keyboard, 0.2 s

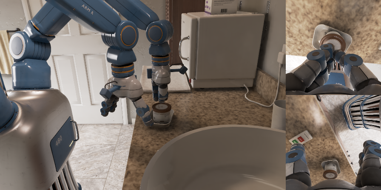R -60 288 554, 0 100 0, -83 0 56, 115, tips 0 -72 115, 15 71 117, -15 70 117. L 49 305 708, 0 100 0, 12 0 -99, 0, tips 0 9 116, 16 -6 119, -16 -6 119. Camera 408, -2 39 92, 100 5 0

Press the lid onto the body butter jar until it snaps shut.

L> r5 w1 z80 thumb 0 47 1 index 1 -51 -1 middle 0 -50 -1
